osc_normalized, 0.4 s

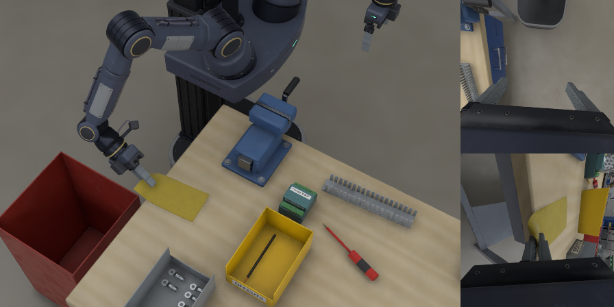R 85 -608 864, 79 -1 -62, 62 -1 79, 4. L 445 -7 1127, 0 0 -100, 0 100 0, 110. Camera 791 -1293 2411, -30 47 -83, 85 53 -1

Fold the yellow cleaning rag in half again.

[0.036, -0.002, 0.072, 0.001, 0.229, -0.002, 0.90, 0.000, 0.001, 0.000, 0.000, 0.000, 0.000, -1.00]
